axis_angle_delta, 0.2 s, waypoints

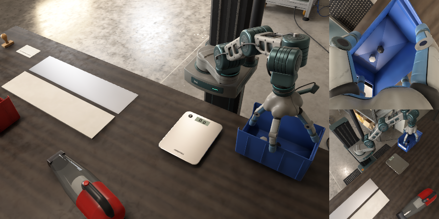R 477 478 146, 0 19 -98, 100 0 0, 145, tips 0 -81 158, 100 0 155, 0 83 158, -98 0 156. Camera 1167 551 883, -55 -44 -71, -57 82 -6

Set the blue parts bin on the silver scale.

position: 1.0 -1.7 0.2; gripper: 13.1; thumb: 0.0 2.0 0.2; index: -0.1 0.0 0.1; middle: 0.0 -3.3 0.3; ring: 0.0 0.0 0.0
